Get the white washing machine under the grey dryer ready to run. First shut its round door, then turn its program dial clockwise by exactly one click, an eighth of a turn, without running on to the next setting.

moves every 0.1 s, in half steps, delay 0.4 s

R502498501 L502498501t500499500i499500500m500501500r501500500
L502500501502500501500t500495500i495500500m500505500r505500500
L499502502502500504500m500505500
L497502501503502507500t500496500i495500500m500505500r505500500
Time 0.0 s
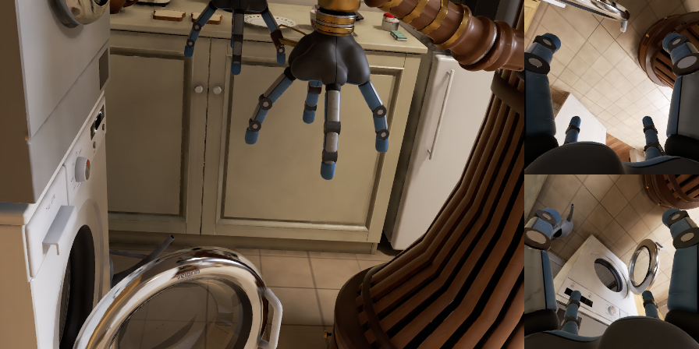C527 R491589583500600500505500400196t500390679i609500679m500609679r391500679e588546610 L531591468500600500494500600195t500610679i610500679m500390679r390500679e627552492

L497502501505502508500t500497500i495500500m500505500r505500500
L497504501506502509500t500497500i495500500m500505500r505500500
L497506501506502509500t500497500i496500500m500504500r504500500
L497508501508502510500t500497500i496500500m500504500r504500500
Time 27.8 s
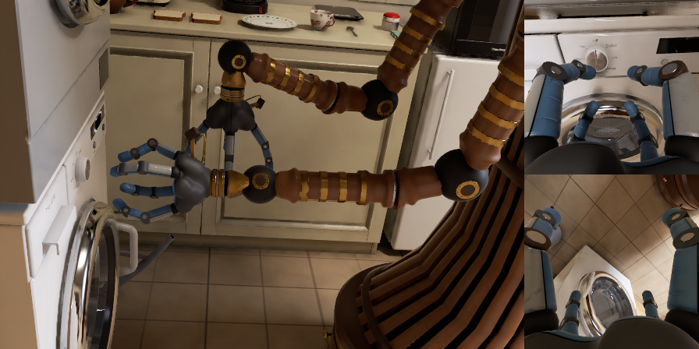C527 R491662583500600500505500400196t500390679i609500679m500609679r391500679e588618610 L440640510400505499496431572077t500549679i548500679m500452679r451500679e614622511

L484490495502498504500e477494507
L485494498e478494505
L487496499e480494502
L489496498e481494500
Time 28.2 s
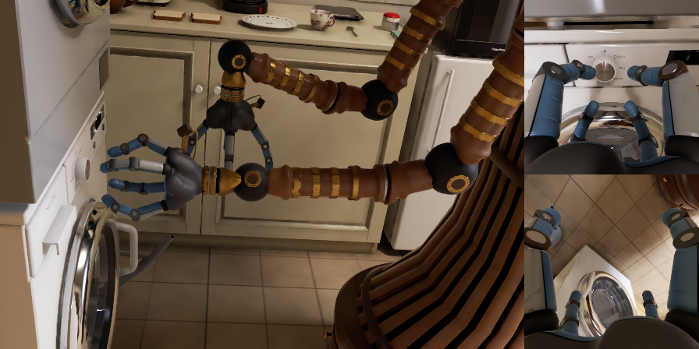C527 R491661583500600500505500400196t500390679i609500679m500609679r391500679e588618610 L435637507400502496496430571077t500549679i548500679m500452679r451500679e609620515

L494498499e487496499
L498498499e491498499
Le496500500
hold
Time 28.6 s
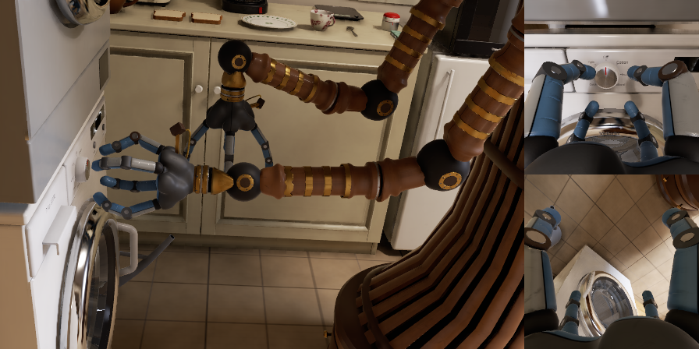C527 R491661583500600500505500400196t500390679i609500679m500609679r391500679e588618610 L432636506400500495496429571077t500549679i548500679m500452679r451500679e605619516

hold
L499496497
L499494494
L498492492
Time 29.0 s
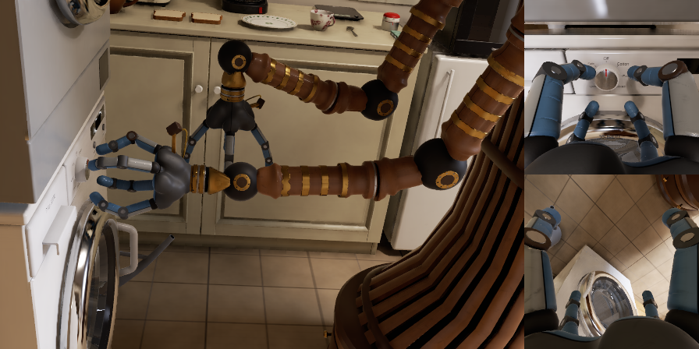C527 R491662583500600500505500400196t500390679i609500679m500609679r391500679e588618610 L430635506400500495496429571077t500549679i548500679m500452679r451500679e604619516

L496490491
L493490493e487498490
L490492494t500497500i498500500m500503500r502500500e484496492
L486496496t500495500i495500500m500505500r504500500e480494494
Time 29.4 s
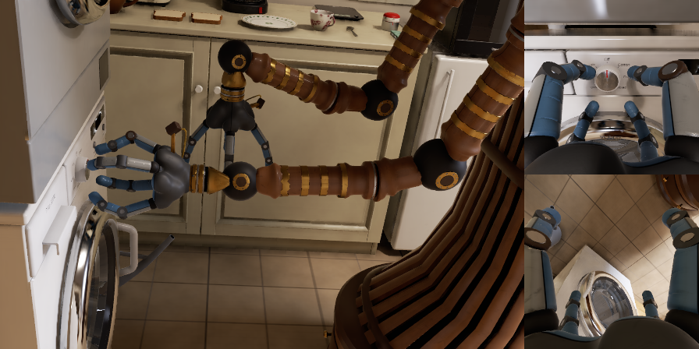C527 R491661583500600500505500400196t500390679i609500679m500609679r391500679e588618610 L430635505400500495496429571077t500549679i548500679m500452679r451500679e604619515

L487498499t500495500r504500500e479494499
L488498500t500496500i495500500m500505500r504500500e481494500
L490498501t500499500i499500500m500501500r501500500e484496499
L494496499t500493498i490500497m500510497r510500497e487496501
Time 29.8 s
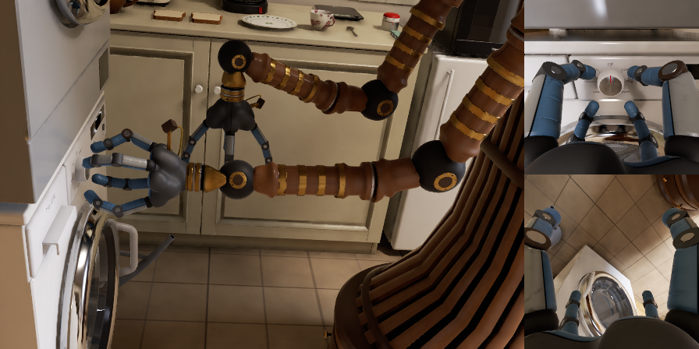C527 R491661583500600500505500400196t500390679i609500679m500609679r391500679e588618610 L428633504400500495496429571077t500548679i548500679m500452679r451500679e602619513

L498498499t500499500i499500500m500501500r502500500e490496501
L500498500t500496498i494500498m500506498r506500498e493498500
Lt500503501i503500502m500496502r498500502e496498500
Lt500502501m500497501
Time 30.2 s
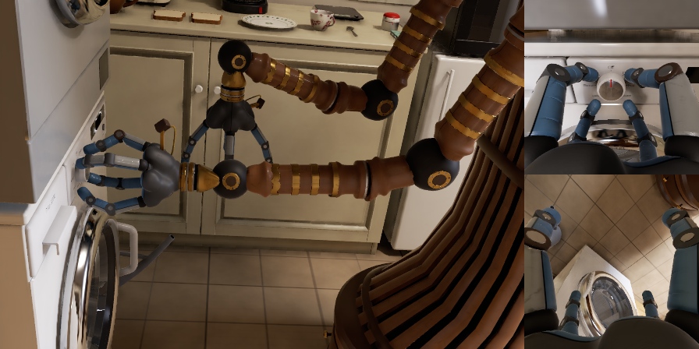C527 R491662583500600500505500400196t500390679i609500679m500609679r391500679e588618610 L425633503400500495496429571066t500543679i543500679m500457679r456500679e598618513

hold
Lt500499500i498500500m500502500r502500500
Lt500492500i495500500m500509500r508500500
Lt500489500m500510500r510500500
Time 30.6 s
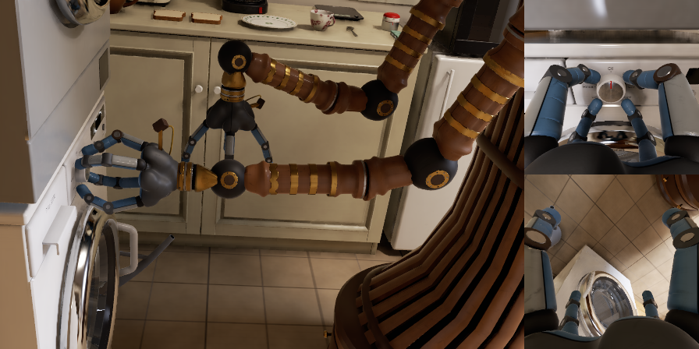C527 R491662583500600500505500400196t500390679i609500679m500609679r391500679e588618610 L424633503400500495496429571058t500539677i538500677m500462677r461500677e598618513

Lt500495500i495500500m500505500r505500500
Lt500496500i495500500m500504500r505500500
Lt500500499i495500500m500501500
Lt500492497i490500496m500510496r511500496
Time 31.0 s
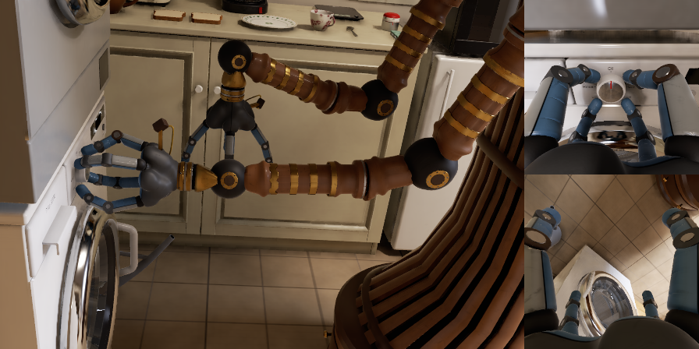C527 R491662583500600500505500400196t500390679i609500679m500609679r391500679e588618610 L424633503400500495496429571054t500537679i538500679m500463679r463500679e598617513

Lt500485493i480500490m500521490r520500490
Lt500479490i472500485m500528485r527500485
Li473500486m500526486r525500486
hold
Lm501526486
hold
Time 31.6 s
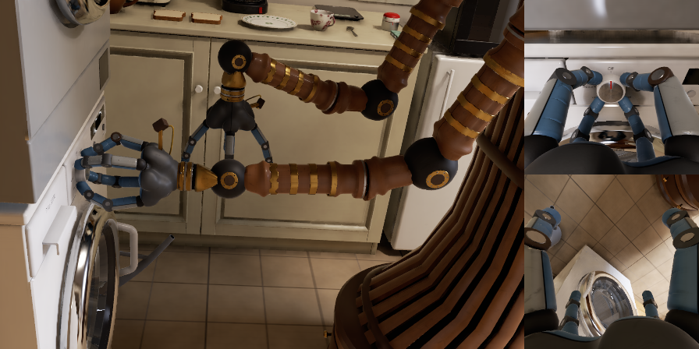C527 R491662583500600500505500400196t500390679i609500679m500609679r391500679e588618610 L424633503400500495496429571044t500532679i534500679m500469678r470500678e598617513

hold
L503500499496498500500
L503500499491498499500
L503498499488500500500
L503498499487500499500
L503500499484500499500i473501486
L503500499482500498500
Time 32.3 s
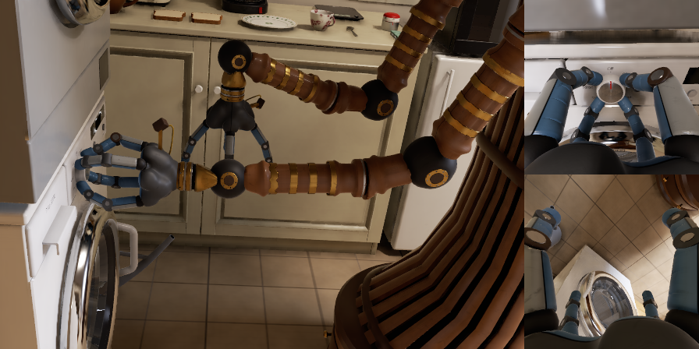C527 R491661583500600500505500400196t500390679i609500679m500609679r391500679e588618610 L424633503400500494496431572043t500532678i534500679m500469678r471500678e597617514

L503500499479500499500
L503500499478500498500
L503500499476500497500
L503500499475500499500i472501485r524501487
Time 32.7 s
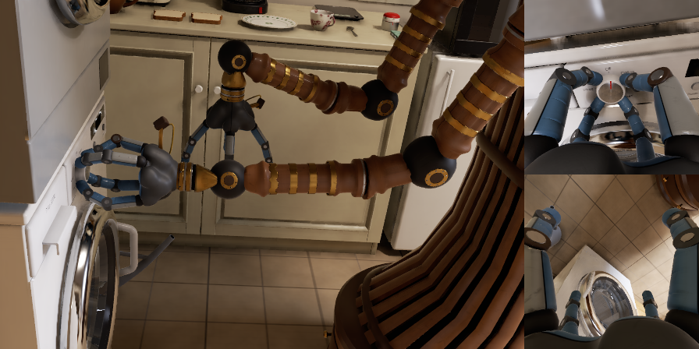C527 R491662583500600500505500400196t500390679i609500679m500609679r391500679e588618610 L424633503400499495496439580043t500532678i534500679m500469678r471500678e597617514

L503500499477500500500
L503500499478500498500
L503500499476500497500
L503500499475498499500
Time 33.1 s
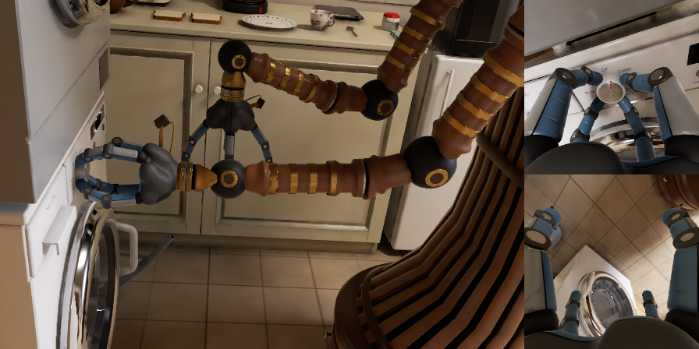C527 R491661583500600500505500400196t500390679i609500679m500609679r391500679e588618610 L424633503400500495495454589043t500532678i534500679m500469678r471500678e597617514

L503500499477498500500
L503500499478500498500
L503500499478500498500
L503500499480500497500
